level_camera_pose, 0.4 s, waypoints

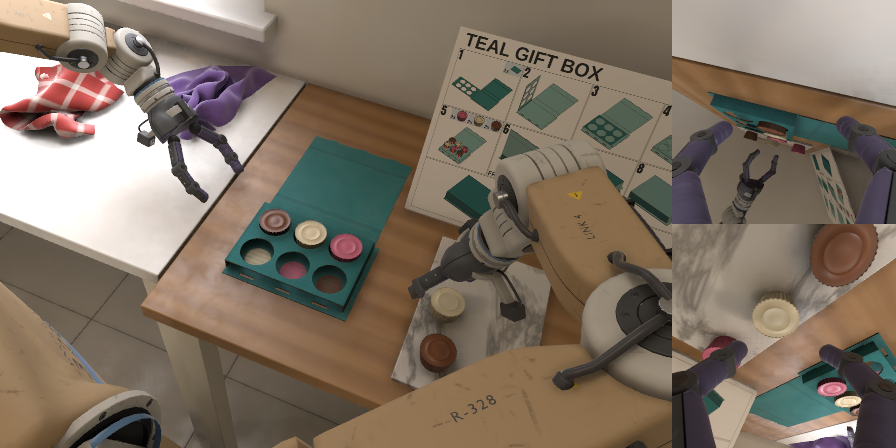R 192 634 442, -12 95 29, -93 0 -38, 64, tips 0 -41 146, 0 40 146. L -149 667 655, 62 63 -47, 37 29 88, 93, tips 0 55 146, 0 -55 147. Base. Camera 710, 5 76 65, 100 -6 0
R548658361488595529407500462064t500500500i500500500 L463667414562563453537529588093t500500500i500500500 B500500500

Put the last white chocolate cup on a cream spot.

R552658358489595529407500462065 L463667414562563453537529588094t500501500
